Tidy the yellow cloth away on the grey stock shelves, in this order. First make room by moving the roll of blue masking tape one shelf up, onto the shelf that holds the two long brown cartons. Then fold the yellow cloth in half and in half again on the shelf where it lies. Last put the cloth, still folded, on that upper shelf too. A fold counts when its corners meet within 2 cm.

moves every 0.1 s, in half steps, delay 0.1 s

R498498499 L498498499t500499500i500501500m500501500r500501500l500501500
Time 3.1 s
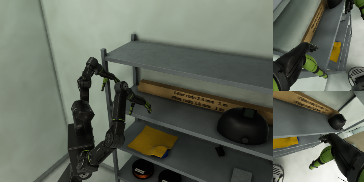C528 R494709573500600500597500523096t515488623i521606624m504606625r487607622l472604602e459714515 L446696628500600500403500477096t515512623i521394624m504394625r487393622l472396602e392701667

L505504489496502498500t500489501i500512501m500512500r500512500l500509505
L517512473493506497500i500514501r500512500l500508504
L525518456485510495500t500486501i500513500m500512500r500512500
L524522443477516494500t500487500i500512500m500512500r500512500l501511503
L514520440470518493500t500487500i500512500m500512500r500512500l500513502
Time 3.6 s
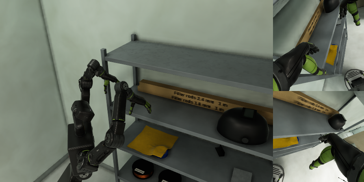C528 R494709573500600500597500523096t515488623i521606624m504606625r487607622l472604602e459714515 L450699621502600492402501482075t515498624i521410625m504407625r487407622l472407608e394702668

L497512448468518492500t500488500i500512500m500512500r500512500l500512501e519520535
L478502461468516494500t500490500i500505500m500511500r500510500l500508499e520524542
L465494475467516496500t500497500i500505500m500505500r500505500l500501499e517528545
L453486487467516496500t500498500m500504500r500504500l500501500e506530549
L444482498467516496500t500499500i500502500m500501500e503534550
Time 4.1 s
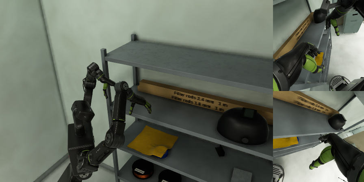C528 R494710573500600500597500523096t515488623i521606624m504606625r487607622l472604602e459714515 L446700608504593463400503498046t515484624i521423625m504423625r488422622l473421609e399708677

L430478514467514496500t500491498i500505499m500503499e492538556
L417476528468512494500t500497500i500502500m500501500e480544559
L410478542470510493500t500501500i500499500e479550561
L407486554472508494500t500503501e472554560
L410492562477504494500m500499500e459556556
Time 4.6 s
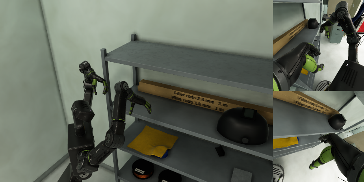C528 R494709573500600500597500523096t515488623i521606624m504606625r487607622l472604602e459714515 L426694615503577437401510507041t515481624i521426625m504425625r488424622l473422609e396719693

L412498563479500493500e451556550
L415506564481498493500e459558545
L422514570482496496500e465564543
L429524573481490498500
L432532572481486498500
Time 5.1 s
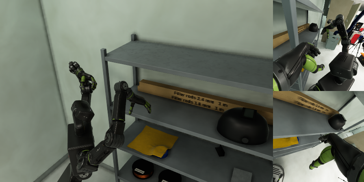C528 R494709574500600500597500523096t515488623i521606624m504606625r487607622l472604602e459714515 L404696633509562422401517502042t515481624i521425625m504424625r488424622l473422609e385735706

L444538569479482502500
L459542565477478507500
L478538558476476509500
L491532549477476511500
L503528541478478514500
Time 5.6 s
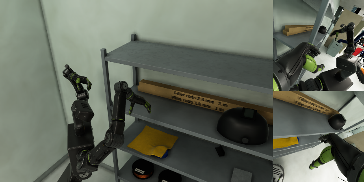C528 R494709574500600500597500523096t515488623i521606624m504606625r487607622l472604602e459714515 L393706652523545414403511479042t515481624i521425625m504424625r488424622l473422609e372756714

L512528536479478517500
L517526534477478516500
L519526535477478516500
L521526532478478519500
L523522531478478519500
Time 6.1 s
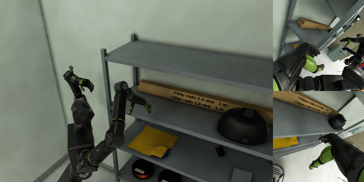C528 R494709574500600500597500523096t515488623i521606624m504606625r487607622l472604602e459714515 L397713662536530411409489460042t515481624i521425625m504424625r488424622l473422609e366768715

L526522530479478517500
L528522530479478517500
L530524529478478519500
L533526528478478519500
L533526528478478519500
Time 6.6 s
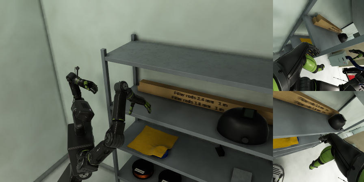C528 R494709574500600500597500523096t515488623i521606624m504606625r487607622l472604602e459714515 L405720671549519415423465447042t515481624i521425625m504424625r488424622l473422609e362775714

L533526528478478519500
L534528527480478519500
L532530526480478519500
L530532525480478519500
L529532527480476519500
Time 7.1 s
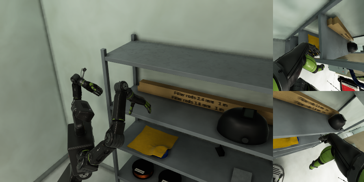C528 R494709574500600500597500523096t515488623i521606624m504606625r487607622l472604602e459714515 L415728680563513424443441443042t515481624i521425625m504424625r488424622l473422609e359780713

L529532527481476518500
L529534527481476518500
L529536529480476519500
L527538528482476520500
L526540525483476518500
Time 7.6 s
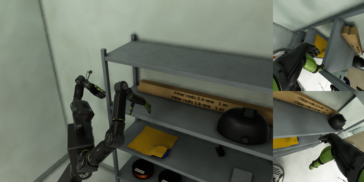C528 R494709574500600500597500523096t515488623i521606624m504606625r487607622l472604602e459714515 L423738688577512437467423446042t515481624i521425625m504424625r488424622l473422609e355783711

L526542525483474518500
L524544524483474518500e495504496
L522546523485474519500
L520546523485474519500
L519548522485474519500
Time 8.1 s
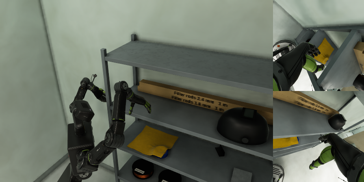C528 R494709574500600500597500523096t515488623i521606624m504606625r487607622l472604602e459714514 L430750696587518454494411455042t515481624i521425625m504424625r488424622l473422609e352785710

L517550521485474519500
L514554522486474520500
L512554521488472521500
L511552518488472521500
L510554516488472521500e502498501
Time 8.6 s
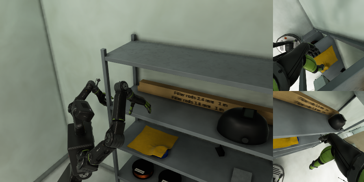C528 R494709574500600500597500523096t515488623i521606624m504606625r487607622l472604602e459714514 L435766704592530474521407469042t515481624i521425625m504424625r488424622l473422609e349785708

L509556513489472519500
L508556512489472519500
L505558513491472520500
L501558512493472521500
L498558508493472521500
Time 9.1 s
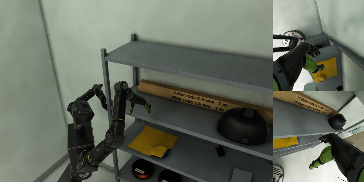C528 R494709574500600500597500523096t515488623i521606624m504606625r487607622l472604602e459714515 L437782709589545494544411487042t515481624i521425625m504424625r488424622l473422609e348784708

L497556505493472521500
L497554505493472521500
L497544503496476518500
L496528500499484513500
L496514498499492506500e505506503
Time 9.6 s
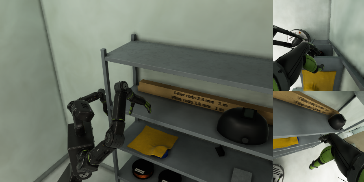C528 R494709574500600500597500523096t515488623i521606624m504606625r487607622l472604602e459714515 L436797711579560512560420504042t515481624i521425625m504424625r488424622l473422609e349781708

Le502504501
hold
L499498497
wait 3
L500496496
hold
hold
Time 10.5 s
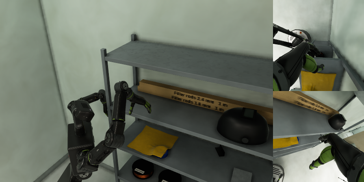C528 R494709574500600500597500523096t515488623i521606624m504606625r487607622l472604602e459714515 L436798711578562513562421506042t515481624i521425625m504424625r488424622l473422609e349781709

R499502497t500501500i500499500m500499500r500499500l500499500 L499500497500498500500
R499514497503498497500t500511501i500488501m500488500r500488500l500491505e499506482 L497510497499494506500
R500530496504496495500i500486501l500492504e496510461 L494522495499486513500
R502546492507494494500t500514501i500487500m500488500r500489500e495514445 L491534491499480517500
R503556493508490493500t500513500i500490500m500488500r500488500l501489503e499526440 L492542490497476521500
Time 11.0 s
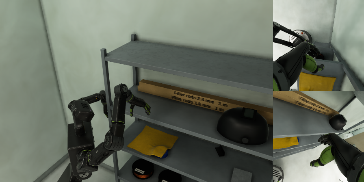C528 R494714574502600502597497525081t515498624i521593625m504595625r487596622l472596607e458716510 L434802711572566518566425511042t515481624i521425625m504424625r488424622l473422609e350780709

R505566494510490492500t500506500i500498500m500498500r500493500l500495502e510538441 L492548488498474523500
R506572496510490492500t501515500i500492501m500496500r500494500l500495501e515546443 L497546488497472525500
R505572498510488492500t500503500i500498500m500499500 L504542482495472524500
R505572498509488491500t500513499i500492499m500494499r500498500 L514538475494474523500
R505570498508488493500t499496500i500501500m500496500 L521530468494474523500
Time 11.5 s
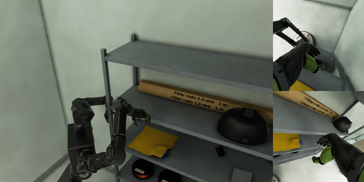C528 R495733574510599511593487534057t515513625i521583626m504587625r488586622l473586610e461726495 L433815708550581531575442531042t515481624i521425625m504424625r488424622l473422609e359777713

R503572499507488494500m500498500 L527524464493474525500
R504572500507488494500t500493500i500503500 L535520461491476524500
R505570503504488495500 L545518459490476522500
R505570504502488496500 L555516453487474518500
R504570506502488496500 L563512450485472517500
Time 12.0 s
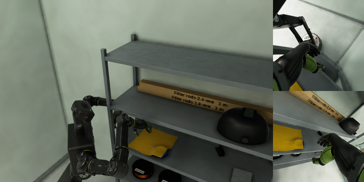C528 R497753575514597517588480544060t515510624i521584625m504584625r488585622l473586609e463739485 L442823698522592533576462553042t515481624i521425625m504424625r488424622l473422609e381773717

R503568508501486498500 L574506448483472514500
R503568508498486499500 L585502449480474506500e591492485
R505568509497486501500 L589500446479472502500
R506566511496486500500 L586498447480472500500
R508566512493486501500 L585500449478472499500
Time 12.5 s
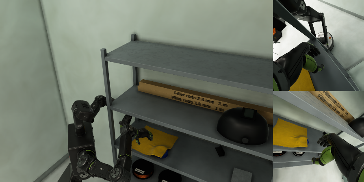C528 R499772578513598518581479555060t515510624i521584625m504584625r488585622l473586609e466749481 L464825684506598520561481577042t515481624i521425625m504424625r488424622l473422609e407772714

R507566514492486503500 L583502453479472497500
R508566517492484503500 L584502455480470495500
R507566519492484503500 L581502458480472495500
R505568518492486503500e517518515 L569510466485476495500
R506568516493486501500 L554520474488482497500
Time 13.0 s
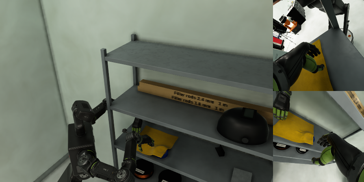C528 R501791582508599512573486567060t515510624i521584625m504584625r488585622l473586609e471756484 L486826670504600502538496592042t515481624i521425625m504424625r488424622l473422609e424775707

R509566519493484501500 L530530487493490497500
R510566522493486501500 L508536497497496497500
R516562527493486501500 L499534502
R521558532496486500500 L497526501
R527550537499488497500e524512540 L496512500
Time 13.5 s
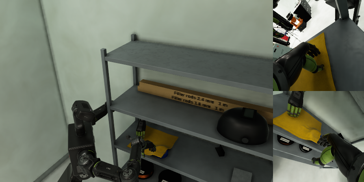C528 R505809588505600505563493577060t515510624i521584625m504584625r488585622l473586609e476762490 L492835668505600498532500595042t515481624i521425625m504424625r488424622l473422609e429780704

R532542541500490496500e524504544 L493504501
R538532546501490494500 L481500509
R542526548503492495500 L466500517
R544520549503492493500 L460500521t500501500
R542514548503494493500 L459500523
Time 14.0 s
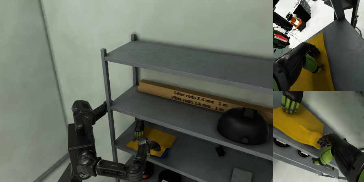C528 R516820601508600506555491583060t515509624i521584625m504584625r488585622l473586609e483766501 L488836670505600498532500595042t515481624i521425625m504424625r488424622l473422609e425780706

R538510542505496494500 L461500522m500501500
R531508534504496495500 L461500522
R522504523503496495500 L465500519i500500501
R513500515 L471500515
R506498505 L481500509
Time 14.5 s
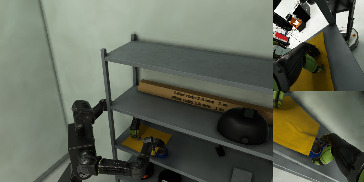C528 R525822611512599509551486585060t515509624i521584625m504584625r488585622l473586609e487769512 L479836676506600498532500595042t515482624i521425626m504425625r488424622l473422609e416780711

R502498501
Lt501500500
Li501499500m500499500
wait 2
R497496497
R495496496 Li500499499
hold
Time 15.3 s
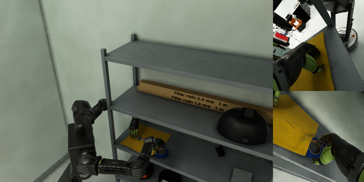C528 R526822611513599509551486585060t515509624i521584625m504584625r488585622l473586609e487769513 L477836677505600498532500595042t515482624i521425626m504424625r488424622l473422609e414780712

hold
hold
R501516494
R503536493 Li500500501
R503544493502500501500
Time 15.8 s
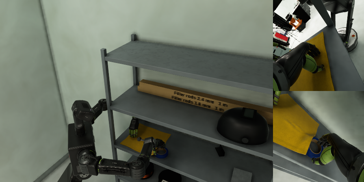C528 R526825610513599509551486585060t515509624i521584625m504584625r488585622l473586609e487770512 L477836677505600498532500595043t515482624i521424625m504424625r488424622l473422609e414780712

R500540496
R497534497
R496528498 Li500499500
R496516498
Lm500500501
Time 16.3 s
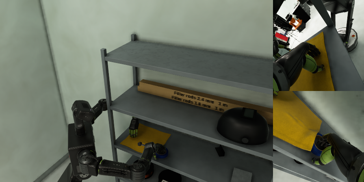C528 R526835610512599510551485585060t515509624i521584625m504584625r488585622l473586609e487776512 L477836677505600498532500595042t515482624i521425625m504424625r488424622l473422609e414780712

hold
Lm500501500
Rt500506500i500495500m500495500r500495500l500496500
hold
Ri500495500m500495500r500495500l500496500
Rt500504500i500495500m500495500r500495500l500496500
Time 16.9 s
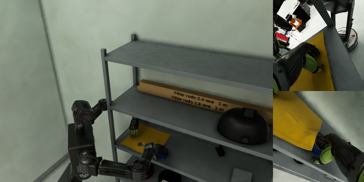C528 R526835610512599510551485585051t515514624i521580625m504580625r488581622l473582609e487776512 L477836677505600498532500595042t515482624i521425625m504425625r488424622l473422609e414780712

Rt500504500i500495500m500495500r500495500 Lm500499500
Ri500495500m500495500r500495500l500496500
Rt500504500i500495500m500495500r500495500l500497500
Rt500504500i500495500m500495500r500495500l500496500
Ri500496500m500495500r500495500l500496500
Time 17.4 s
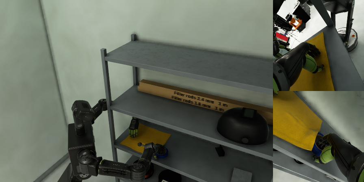C528 R526835610512599510551485585038t515519624i521572625m504573625r488573622l473577609e487776512 L477836677505600498532500595042t515482624i521425625m504425625r488424622l473422609e414780712

Rt500504500i500495500m500495500r500495500l500496500
Rt500504500i500495500m500495500r500495500l500496500
Rt500504500i500495500m500495500r500495500l500496500
Rt500504500i500495500m500495500r500494500l500496500 Lt501501500
Rt500504500i500495500m500495500r500494500l500495500
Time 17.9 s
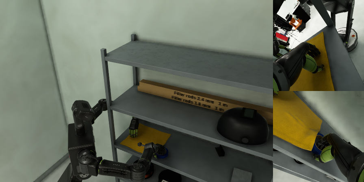C528 R526835610512599510551485585025t515525624i521565625m504565625r488566622l473571609e487776512 L477836677505600498532500595042t515482624i521425625m504425625r488424622l473422609e414780712

Rt500504500i500495500m500495500r500494500l500495500
Rt500502500i500495500m500495500r500499500l500495500
Rt500499500i500495500m500495500l500494500 Lt501500500
Ri500495500m500495500r500501499l500494500
Ri500500499m500495500l500494500
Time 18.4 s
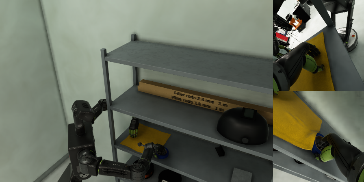C528 R526835610512599510551485585016t515527625i521558626m504557625r488562622l472562610e487776512 L477836677505600498532500595043t515482624i521425625m504425625r488424622l473422609e414780712

R499498497i500501500m500495500l500494500
Rt500508499i500496499m500499499l500493500
Rt501520495i499489497m500497498r500498500
Rt502529490i499484494m500495496r500497499
Rt502523492i499487495
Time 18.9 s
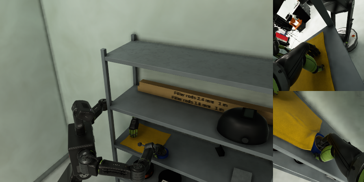C528 R526835610512599510551485585012t515529624i521557626m504555625r488562621l472553610e487776512 L477836677505600498532500595042t515482624i521425625m504425625r488424622l473422609e414780712

R502496496i499486495m501492497l500498500
R517494488i499485495m501492497
R534492478
R543486469
R540478466
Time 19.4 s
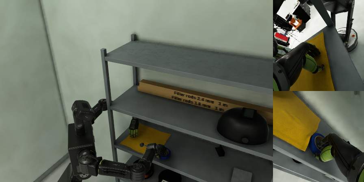C528 R531834607512599510551486585011t516530624i520556626m504554626r487561621l472551610e487776511 L477836677505600498532500595042t515482624i521425625m504425625r488424622l473422609e414780712

R525462465t501523492i500484493m500492496
R504450462t502526490i500482492 Lt500500501
R477450450499502497500t502529489i499481492m501491495e481466450
R451462434496504498500t502531488i498481492m501490495 L499496497e503494499
R434474419496504500500 L498480499
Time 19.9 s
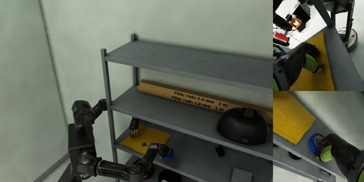C528 R532824596513599509551485585010t515530624i519556626m504554625r487561621l472551610e484770503 L477836677505600498532500595042t515482625i521425625m504425625r488424622l473422609e414780712

R427480416497504501500i503480491r500498500 L498462499
R428476416497506501500 L496454494t500500499
R435462422496506498500 L491454487500504500500
R447440434498508499500r500497499 L483464475500506500500i500501500
R458420448499510502500 L477478465500508500500
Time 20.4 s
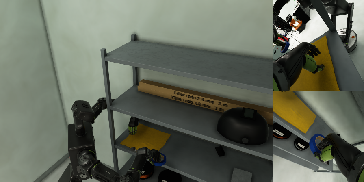C528 R514816574515599505556487582010t516530624i516556626m504554625r487560621l472551610e471767481 L476826675505600498534500594043t515482624i521424625m504424625r488424622l473422609e413776712

R476402467499510502500 L475488460500510500500
R490392482499510502500 L475494458500510500500
R500388491501510503500t500530488i503479491m501491495e495456506 L475496458500510500500
R502386496502510501500e497452512 L475498458499510502500
R502386496502512501500e500454515 L474498457499512502500
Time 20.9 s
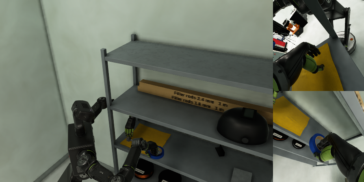C528 R511789567514599505564487576010t516530624i521556626m504553625r487559621l472551610e464759475 L470824664505600498542500591042t515482624i521425625m504424625r488424622l473422609e412775712

R500386496504512502500t499531487i497484493e501456518 L472498456500512500500
R502386496504510500500e503456523 L472496456500510500500
R502388496502510501500e503454528 L472498456500510500500
R500388500502510501500e503450532 L476498462500510500500
R497386501503510499500i499483492e499446535 L480496471500506500500
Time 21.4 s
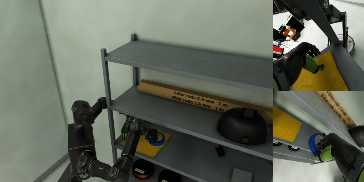C528 R511759567513599506571486569010t516529624i521555626m505553625r487560621l472551610e464746480 L462824653504600498551499586042t515482624i521425625m504424625r488424622l473422609e413775712

R501386503503512499500 L487496485
R506388507502512501500 L494498495
R519400526502510501500
R529418551501510498500
R543448575499508497500
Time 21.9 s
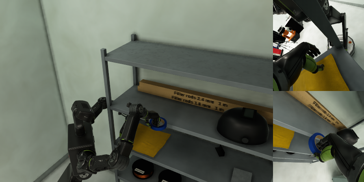C528 R515731571513599507578486561010t516529624i522555626m505553625r487560621l472551610e464731493 L461824650504600498552499585042t515482624i521425625m504424625r488424622l473422609e414775712

R551478590499506497500
R553498595499504497500
R551506590499504497500
R544514576499504497500
R538520557
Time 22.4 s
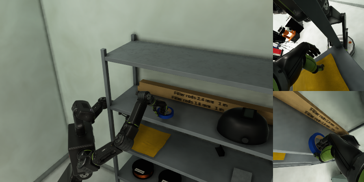C528 R529727595514599504580486558010t516529624i522555626m505553625r487560621l472551610e470724520 L461824650504600498553500585042t515482624i521425625m504424625r488424622l473422609e414775712

R525524536
R511526518 L499496497500502500500
R504528506t500531488m500492496e505506494
R500528500e504506486 L499498497500500500500
R497528497501500498500
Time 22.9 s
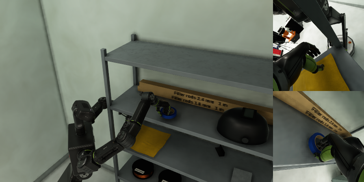C528 R534735603515599504581486557010t516529624i522555626m504553625r487560621l472551610e473726529 L461824650504600498553500585042t515482624i521425625m504424625r488424622l473422609e414775712

R495526496
R497514497
hold
hold
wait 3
R498498495
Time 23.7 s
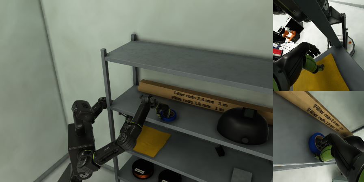C528 R534739603515599504581485557010t516529624i522555626m504553625r487560621l472551610e474728525 L461824650504600498553500585042t515482624i521425625m504424625r488424622l473422609e414775712

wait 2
Rr501495498
hold
Rt500523493i498487495m500494497r500497499
R497496497t500508498i499496498m500498499r500499500
Rt500499500i500501500m500501500r499501500l500501500
Rt500497500i501503500m500503500r500504500l500504500
Rt500495500i501505500m500505500r500504500l500505500
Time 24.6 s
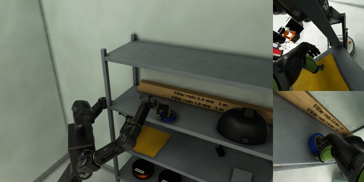C528 R534739602515599504581485557014t516527625i521557626m504555626r487561621l472551610e474728525 L461824650504600498553500585042t515482624i521425625m504424625r488424622l473422609e414775712

Rt500486499i500514500m500520500r500515500l500521500
Ri500517499m500517499r500511500l500520500
Rt499495500i499513500m500514500r500509500
Rt499502500m500505500l501509499
hold
